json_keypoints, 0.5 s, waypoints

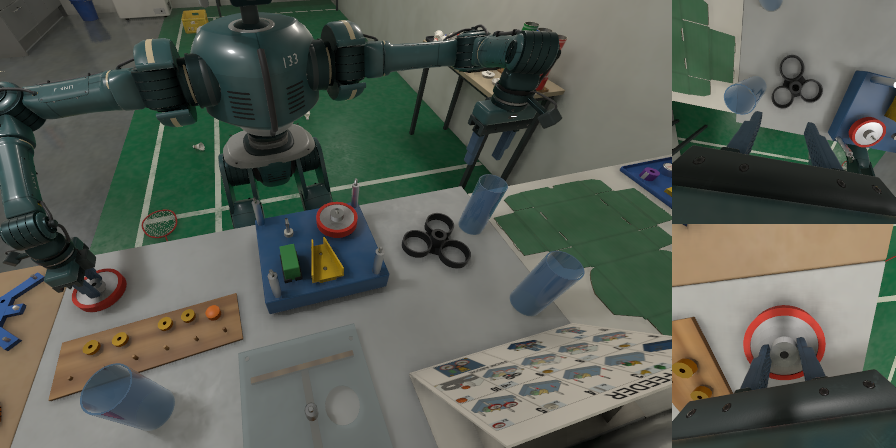R 290 -509 32, 0 0 -100, -100 -5 0, 36. L 416 412 292, 0 0 -100, -7 -100 0, 60. Base. Camera 827 -77 693, -62 22 -76, 32 95 1
{"right": {"points": [289.5, -508.3, 152.2, 317.9, -507.2, 32.3, 262.2, -510.1, 32.0]}, "left": {"points": [416.3, 412.3, 412.2, 413.5, 372.3, 292.3, 419.1, 451.8, 292.1]}, "base": [0.0, 0.0, 0.000]}

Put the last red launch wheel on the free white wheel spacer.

{"right": {"points": [289.6, -508.7, 158.6, 299.9, -508.1, 38.7, 279.9, -509.2, 38.6]}, "left": {"points": [416.7, 411.8, 412.1, 413.8, 371.8, 292.1, 419.5, 451.4, 292.0]}, "base": [0.1, 0.0, 0.000]}
